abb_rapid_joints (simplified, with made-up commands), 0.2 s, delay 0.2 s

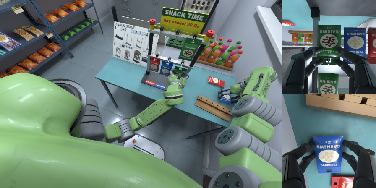R joints 22 61 13 16 35 -109 -76, 663 -427 16, 0 0 -100, 0 100 0, 70, tips 19 -45 146, 18 41 147, -18 42 147, -18 -44 147. L joints -41 -14 45 98 -16 -84 -34, 572 -25 194, 94 -1 -34, 1 100 0, 31, tips 18 24 146, 18 -23 146, -18 -23 146, -18 23 146. Torso joints 563. Base. Camera 96 25 644, 47 21 -86, 40 -92 0
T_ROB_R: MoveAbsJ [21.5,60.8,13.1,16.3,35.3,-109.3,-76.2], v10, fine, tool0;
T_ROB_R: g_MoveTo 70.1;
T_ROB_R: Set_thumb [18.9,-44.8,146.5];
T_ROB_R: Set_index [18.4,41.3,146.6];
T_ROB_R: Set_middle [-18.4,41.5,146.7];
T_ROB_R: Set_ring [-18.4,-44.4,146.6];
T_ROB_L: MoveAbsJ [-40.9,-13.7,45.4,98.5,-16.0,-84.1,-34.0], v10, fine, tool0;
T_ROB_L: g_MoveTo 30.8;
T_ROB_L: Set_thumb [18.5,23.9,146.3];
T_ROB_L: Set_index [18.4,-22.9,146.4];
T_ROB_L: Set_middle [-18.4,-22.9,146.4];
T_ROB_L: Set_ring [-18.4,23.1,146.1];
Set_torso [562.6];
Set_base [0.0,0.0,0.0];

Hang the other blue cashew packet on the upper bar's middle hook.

T_ROB_R: MoveAbsJ [21.5,60.9,13.0,16.3,35.3,-109.2,-76.2], v10, fine, tool0;
T_ROB_R: g_MoveTo 55.4;
T_ROB_R: Set_thumb [18.9,-40.3,146.3];
T_ROB_R: Set_index [18.4,33.0,145.5];
T_ROB_R: Set_middle [-18.4,33.2,145.6];
T_ROB_R: Set_ring [-18.4,-35.6,146.0];
T_ROB_L: MoveAbsJ [-40.5,-12.9,45.5,97.8,-15.7,-83.9,-34.4], v20, fine, tool0;
T_ROB_L: g_MoveTo 32.1;
T_ROB_L: Set_thumb [18.5,24.3,146.8];
T_ROB_L: Set_index [18.4,-24.2,146.8];
T_ROB_L: Set_middle [-18.4,-24.4,146.9];
T_ROB_L: Set_ring [-18.4,24.0,146.6];
Set_base [-0.1,0.2,0.0];
